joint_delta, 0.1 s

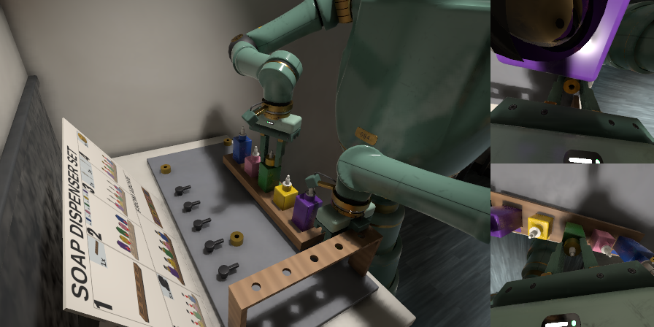R joints 58 33 -80 119 100 -117 93, 335 -107 133, 0 0 -100, 47 -88 0, 29. L joints 50 34 -89 112 -162 98 140, 310 120 27, 0 0 -100, -100 0 0, 29. Torso joints 451. Base. Camera 687 368 493, -42 -73 -54, -88 48 4

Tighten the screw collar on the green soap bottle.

R502500500499502500504492 L500500500500500500500471 B500500500
